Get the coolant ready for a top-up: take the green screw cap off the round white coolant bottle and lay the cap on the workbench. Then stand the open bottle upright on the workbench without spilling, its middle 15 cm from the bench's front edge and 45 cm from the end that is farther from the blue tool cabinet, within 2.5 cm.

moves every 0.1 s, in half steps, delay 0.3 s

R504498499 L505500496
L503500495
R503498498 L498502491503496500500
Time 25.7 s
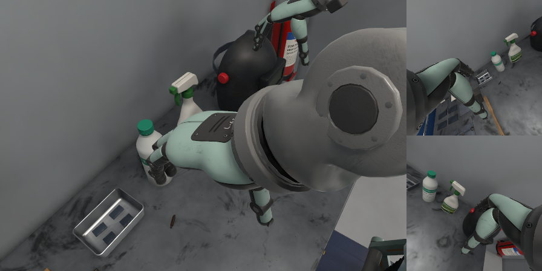C549 R537590388502600502419500559096t515488623i521606624m504606625r487607622e626548421 L493571289500600498582499443096t515512623i521394624m504394625r487393622e558546204

L486508485506488501500
L476516478508482501500
L463524473513474500500
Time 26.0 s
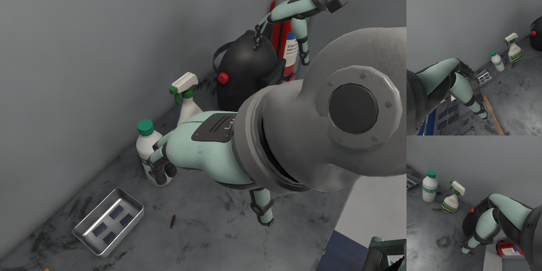C549 R538590388502600502419501559096t515488623i521606624m504606625r487607622e626548421 L493571289501600498582498443096t515512623i521394624m504394625r487393622e558546204

L454532467517468502500
L448542462520464502500
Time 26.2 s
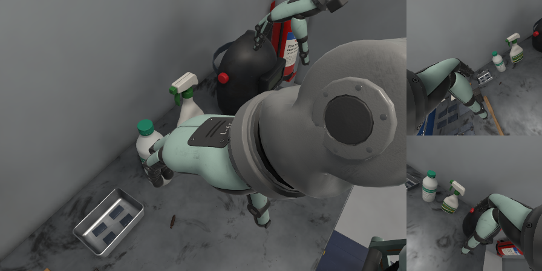C549 R538590388502600501419501559096t515488623i521606624m504606625r487607622e626548421 L492572288500600500584500446096t515512623i521394624m504394625r487393622e558548204

L444550458522460503500
L440558456525458503500
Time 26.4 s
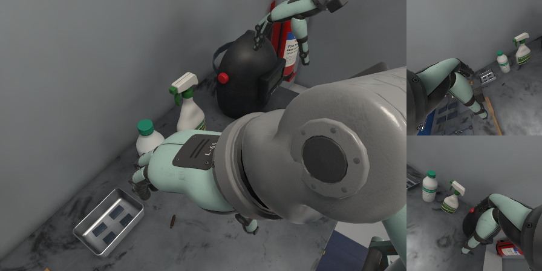C549 R538590388502600502419501559096t515488623i521606624m504606625r487607622e626548421 L488574286500600504589502454096t515512623i521394624m504394625r487393622e558551203

L438566460526456505500
L440576466529456505500
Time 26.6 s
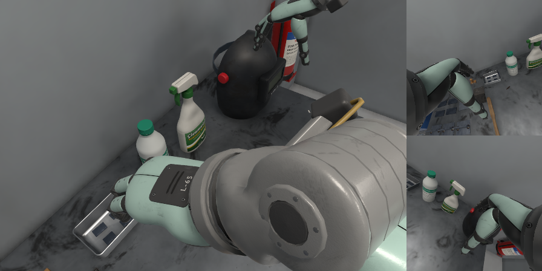C549 R538590388502600502419501559096t515488623i521606624m504606625r487607622e626548421 L482579283498599511594505466096t515512623i521394624m504394625r487393622e557558202

L447582475531458507500
L452588484533460507500e496550508
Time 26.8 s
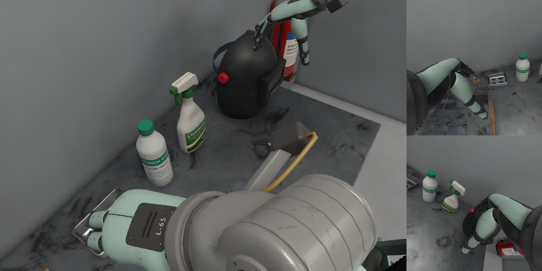C549 R538590388502600502419501559096t515488623i521606624m504606625r487607622e626548421 L475584279495598520598509481096t515512623i521394624m504394625r487393622e555568201

L456590496535464509500e492562519
L466592509535468509500e494530512
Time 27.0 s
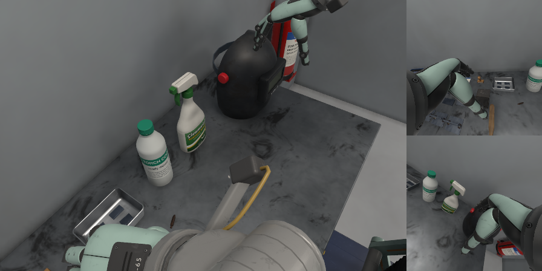C549 R538590388502600502419501559096t515488623i521606624m504606625r487607622e626548421 L467592276490595529599511498096t515512623i521394624m504394625r487393622e554578202

L478592520535472509500e491494507
L481572535538478513500e479496519
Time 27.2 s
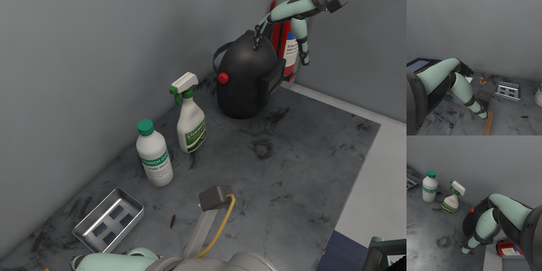C549 R538590388502600502419501559096t515488623i521606624m504606625r487607622e626548421 L460601276483591539598512515096t515512623i521394624m504394625r487393622e554588203

L492578555537486512500e476560541
L504576573535492509500e476612560
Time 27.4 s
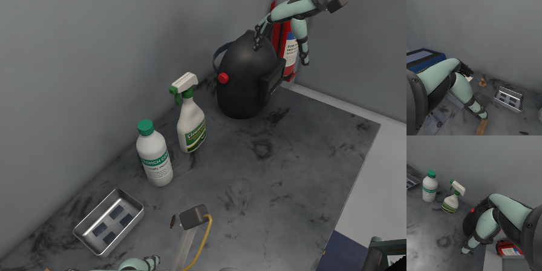C549 R537590388502600502419501559096t515488623i521606624m504606625r487607622e626548421 L455611278475584548595512528096t515512623i521394624m504394625r487393622e555591204

L513570589535496506500e477616568
L519554592535500506500e479594567
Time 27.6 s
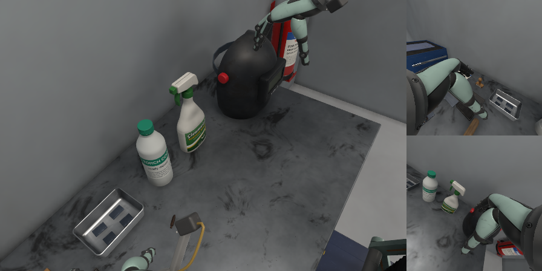C549 R538590388502600502419501559096t515488623i521606624m504606625r487607622e626548421 L452619283468576556592511538096t515512623i521394624m504394625r487393622e554587203

L527546593532504505500e483580566
L533536588529508505500e485568565
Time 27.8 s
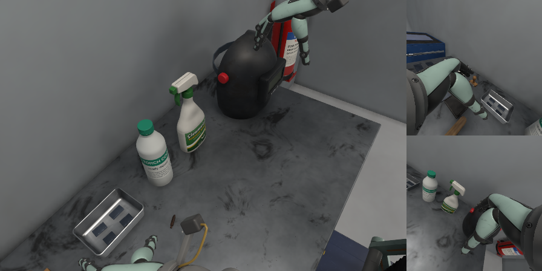C549 R538590388502600502419500559096t515488623i521606624m504606625r487607622e626548421 L451627292464568564591508542096t515512623i521394624m504394625r487393622e552596207

L537528583526508505500e487558561
L536524576524508502500e487550558
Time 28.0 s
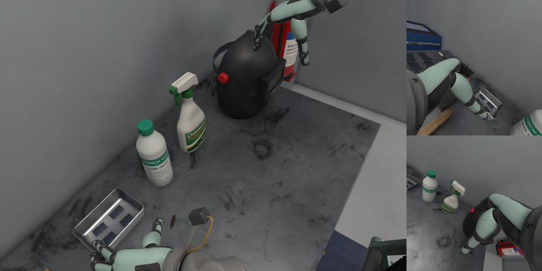C549 R537590388502600502419501559096t515488623i521606624m504606625r487607622e626548421 L453633303463559572590505543096t515512623i521394624m504394625r487393622e551604212

L533518565518508501500e488540553
L529512551516508500500e490532546
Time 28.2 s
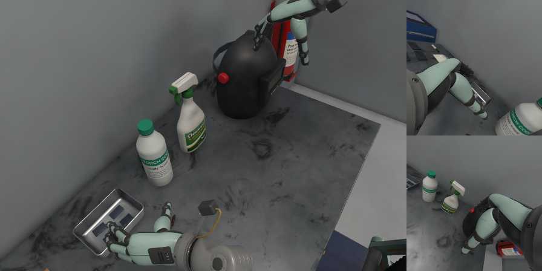C549 R537590388502600502419501559096t515488623i521606624m504606625r487607622e626548421 L456637314464550579591502541096t515512623i521394624m504394625r487393622e550610217

L524510537510508500500e490524539
L517504522507506499500e490518533
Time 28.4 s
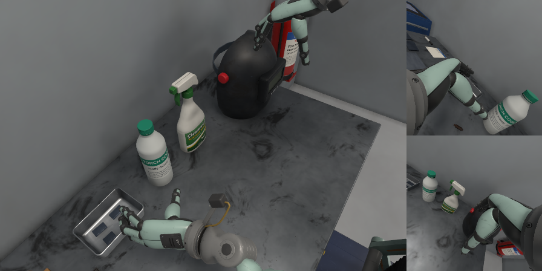C549 R538590388502600502419501559096t515488623i521606624m504606625r487607622e626548421 L459639323466542584593499538096t515512623i521394624m504394625r487393622e550614221

L511500507e491512525
hold
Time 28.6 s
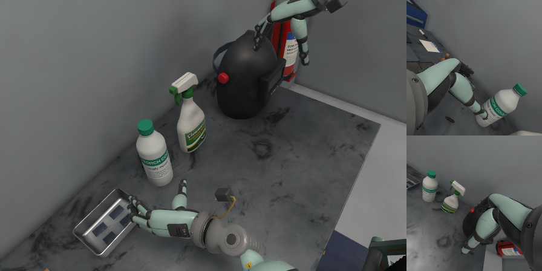C549 R537590388502600502419501559096t515488623i521606624m504606625r487607622e626548421 L462641330468538587594497535096t515512623i521394624m504394625r487393622e549617224

L502500496
hold
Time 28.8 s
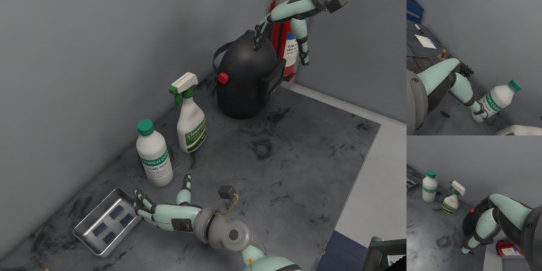C549 R538590388502600502419501559096t515488623i521606624m504606625r487607622e626548421 L464641333471535589594496533096t515512623i521394624m504394625r487393622e549618225

hold
hold
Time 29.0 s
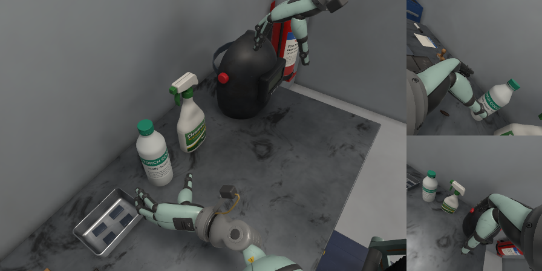C549 R538590388502600502419501559096t515488623i521606624m504606625r487607622e626548421 L464641333471535589595496532096t515512623i521394624m504394625r487393622e549618225

L503498495
L505498493
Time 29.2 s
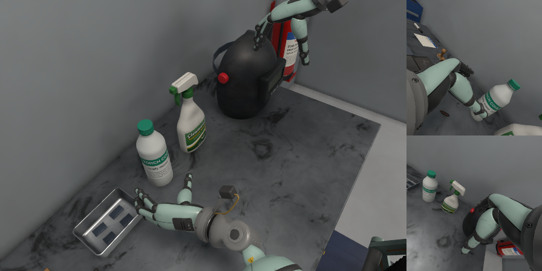C549 R538590388502600502419501559096t515488623i521606624m504606625r487607622e626548421 L464641333471535589595496532096t515512623i521394624m504394625r487393622e549618225

L505498493
hold
hold
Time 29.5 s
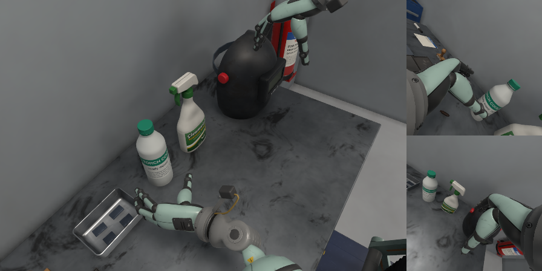C549 R538590388502600502419501559096t515488623i521606624m504606625r487607622e626548421 L464641333471535589595496532096t515512623i521394624m504394625r487393622e549618225

R504500499500502500500 L503500500
R517502502500510500500 L497506515
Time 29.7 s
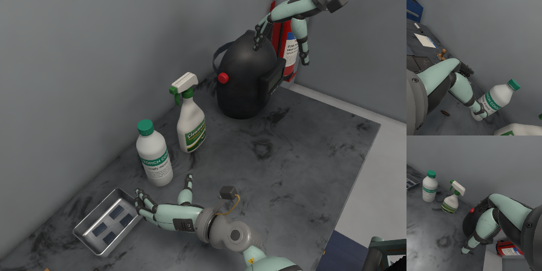C549 R538590388502600502419501559096t515488623i521606624m504606625r487607622e626548421 L464641333471535589595496532096t515512623i521394624m504394625r487393622e549618224

R534504504500518500500 L490514533
R550506509500528500500 L486520547
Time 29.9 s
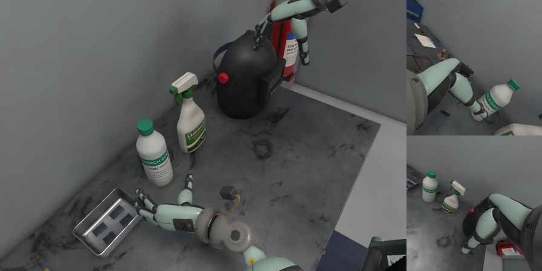C549 R538590388502600502419501559096t515488623i521606624m504606625r487607622e626548421 L464641333471535589595496532096t515512623i521394624m504394625r487393622e549618224

R560508512500534500500 L485522552
R563506512500538500500 L484522558
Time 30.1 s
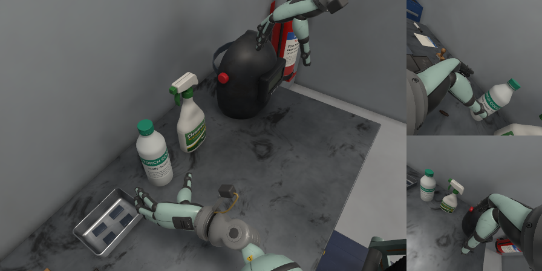C549 R540590388502600501422501563096t515488623i521606624m504606625r487607622e626548422 L464642335471535589595496532096t515512623i521394624m504394625r487393622e549619226

R563506509500538500500 L483520559500498500500e482522590
R561508510500538500500e509496505 L482514558
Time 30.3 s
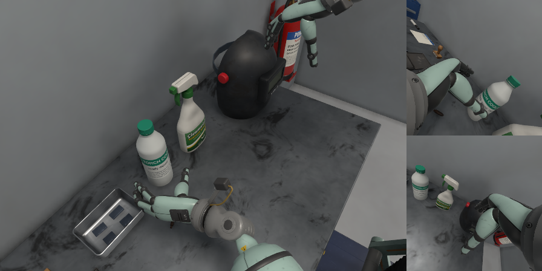C549 R545591390502600501430500571096t515488623i521606624m504606625r487607622e628547423 L462645341471535589595496532096t515512623i521394624m504394625r487393622e548622231

R560510512500538500500e513480500 L479508554
R561510513499538498500e516464495 L482508552
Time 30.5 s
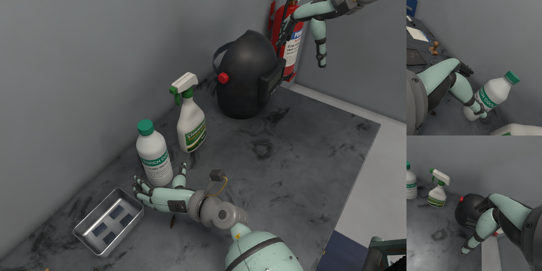C549 R551592391501600501440500580096t515488623i521606624m504606625r487607622e630547424 L459647347471535589595496532096t515512623i521394624m504394625r487393622e547625238

R560506512499536498500e518458491 L486506547
R555504508500532500500e514464489 L489504541
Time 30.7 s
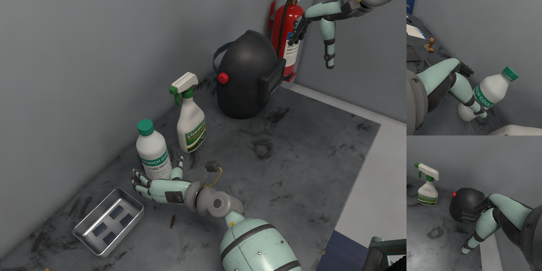C549 R557593392501600501452500588096t515488623i521606624m504606625r487607622e632545425 L457649353471535589594496533096t515512623i521394624m504394625r487393622e545627245

R546506507502526499500e510474490 L492504532
R536506504500520497500e504484492 L494502525
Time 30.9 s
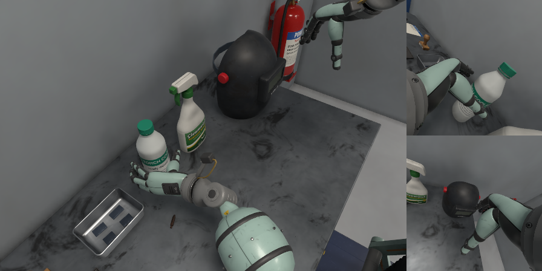C549 R563594394501600500465500594096t515488623i521606624m504606625r487607622e635541425 L455650359471535589594496533096t515512623i521394624m504394625r487393622e544627252

R528504503499516498500e501492494 L498502520
R517502502500510500500e496500498 L501500512
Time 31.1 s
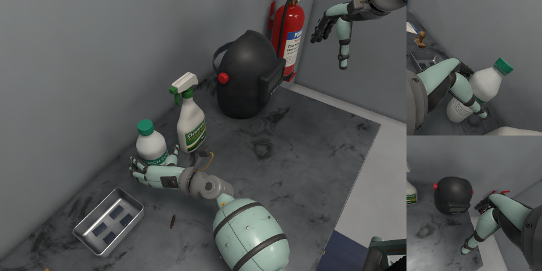C549 R568595395501600500475500597096t515488623i521606624m504606625r487607622e638536424 L453650364471535589594496533096t515512623i521394624m504394625r487393622e544628258

hold
hold
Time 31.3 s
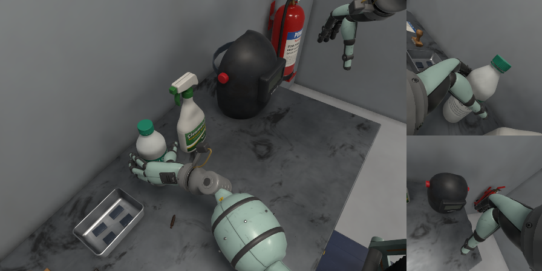C549 R571596396502600500482500598096t515488623i521606624m504606625r487607622e639533423 L452651366470535589594496533096t515512623i521394624m504394625r487393622e543628261

L502498496
hold
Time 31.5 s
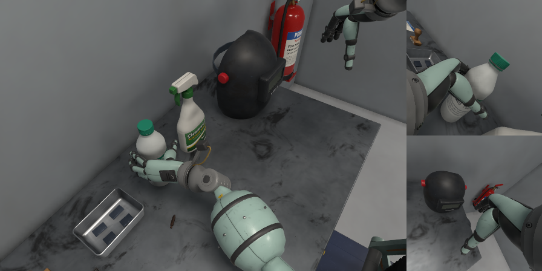C549 R572596396501600500485500599096t515488623i521606624m504606625r487607622e640531423 L453651368471535589594496533096t515512623i521394624m504394625r487393622e543628263

hold
R503498495
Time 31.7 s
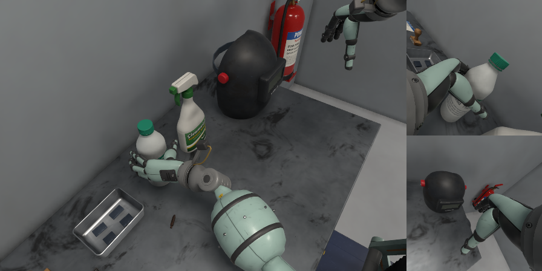C549 R572596396501600500485500599096t515488623i521606624m504606625r487607622e640531422 L453651367470535589594496533096t515512623i521394624m504394625r487393622e543628263

L502496499
hold
hold
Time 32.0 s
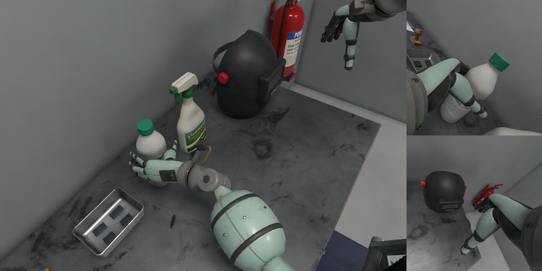C549 R572596396502600500485500599096t515488623i521606624m504606625r487607622e640531422 L452651367470535589594496533096t515512623i521394624m504394625r487393622e543628263

hold
R503498498 Lt500497501i500503501m500503500r500504500
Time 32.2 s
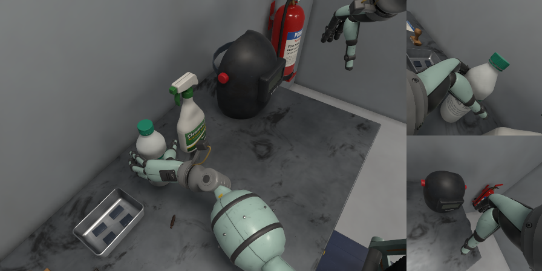C549 R572596396502600500485500599096t515488623i521606624m504606625r487607622e640531422 L452651368470535589594496533096t515512623i521394624m504394625r487393622e543628263

Lt500496501i500505501m500505500r500505500
Lt500495501m500505500r500505500
Lt500495500i500505500m500505500r500505500
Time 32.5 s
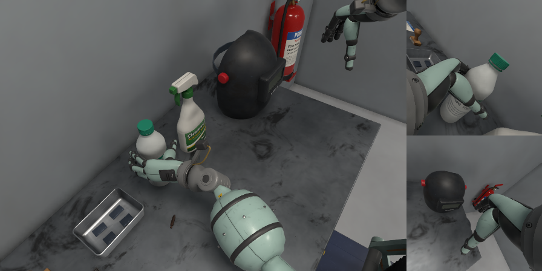C549 R572596396502600500485500599096t515488623i521606624m504606625r487607622e640531422 L452651368470535589594496533096t515512623i521394624m504394625r487393622e543628263

Lt500494500i500505500m500505500r500505500
Lt500495500i500505500m500505500r500505500
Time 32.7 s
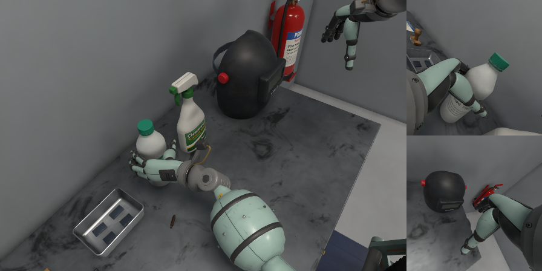C549 R573596396502600500485500599096t515488623i521606624m504606625r487607622e640531422 L452651368470535589594496533095t515509624i521399625m504398625r488398622e543628263

Lt500494500i500505500m500505500r500505500
Lt500494500i500505500m500505500r500505500
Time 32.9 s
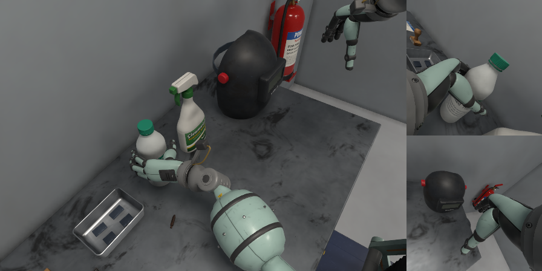C549 R573596396502600500485500599096t515488623i521606624m504606625r487607622e640531422 L452651368470535589594496533089t515505624i521402625m504401625r488401622e543628263

Lt500494500i500505500m500505500r500505500
Lt500494500i500505500m500505500r500505500
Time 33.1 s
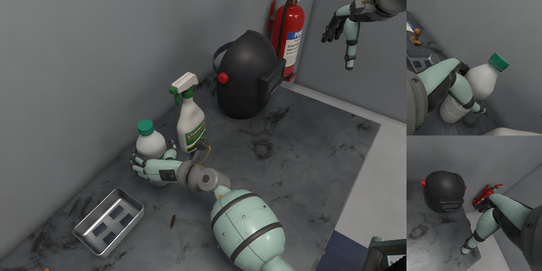C549 R573596396502600500485500599096t515488623i521606624m504606625r487607622e640531422 L452651368470535589594496533082t515502624i521405625m504404625r488404622e543628263

Lt500495500i500499500m500501500r500499500
Lt500499500i500501500r500501500
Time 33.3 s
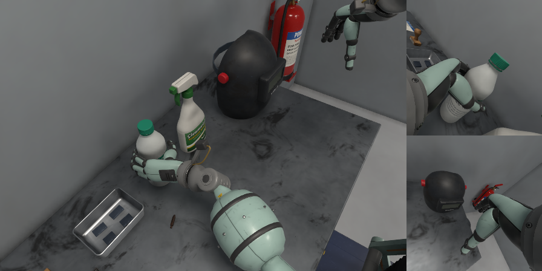C549 R573596396502600500485500599096t515488623i521606624m504606625r487607622e640531422 L452651368470535589594496533075t515498624i521408625m504407625r488407621e543628263

Lt500487500i500508500m500504500r500502500
Lt501474498i500517500m500509500r500505500
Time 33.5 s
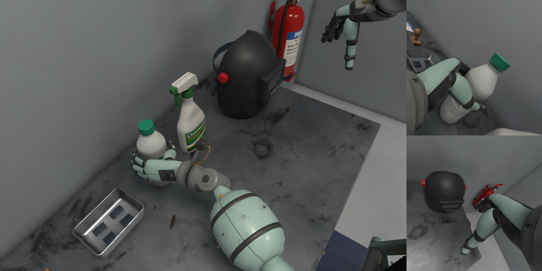C549 R572596396502600500485500599096t515488623i521606624m504606625r487607622e640531422 L452651367470535589594496533071t515495624i521410625m504409625r488408621e543628263

Lt502465494i499522499m500512499r500506500
Lr500507500
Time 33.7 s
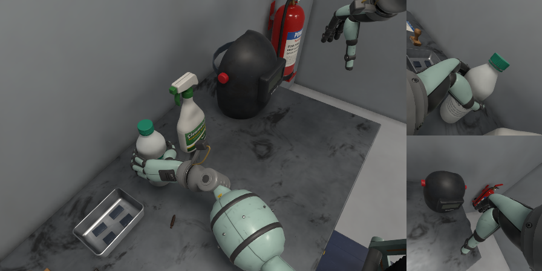C549 R572596396502600500485500599096t515488623i521606624m504606625r487607622e640531422 L452651368470535589594496533071t516494624i521409625m504408625r488407621e543628263

Lt502465493i499523498m500513498
Lr500507500
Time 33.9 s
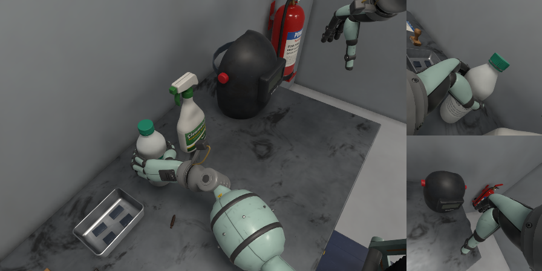C549 R572596396502600500485500599096t515488623i521606624m504606625r487607622e640531422 L452651368470535589594496533067t516492624i521411625m504409625r488408621e543628263

hold
hold
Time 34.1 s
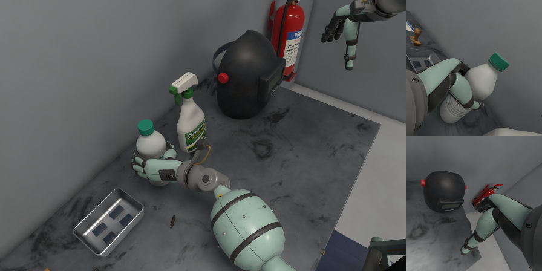C549 R572596396502600500485500599096t515488623i521606624m504606625r487607622e640531422 L452651368470535589594496533066t516491624i521411625m504409625r487408621e543628263

hold
R505500496499546498500t500503501i500497501m500497500r500497500e464482464 L511478494
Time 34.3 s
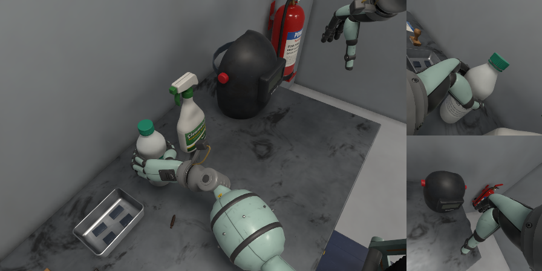C549 R572596396502600500485500599096t515488623i521606624m504606625r487607622e640531422 L452651368470535589594496533066t516491624i521411625m504410625r487409621e543628263

R505498496499590498500t500506501i500493501m500493500r500493500e442462429 L521456494
R501494494501612502500t500509501i500491501m500490500r500491500e435472424 L541436488
